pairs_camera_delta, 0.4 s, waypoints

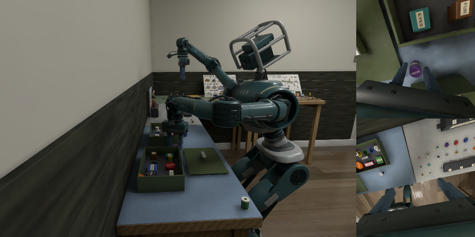R 27 -269 1326, 0 97 26, -7 -26 96, 110. L -14 131 943, 0 97 25, -93 -9 35, 41. Base. Camera 400, 0 -97 -26

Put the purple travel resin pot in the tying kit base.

L: position x=+0 y=+0 z=+0 grip=-23 | base forward=+0 left=+0 turn_left=+0.0
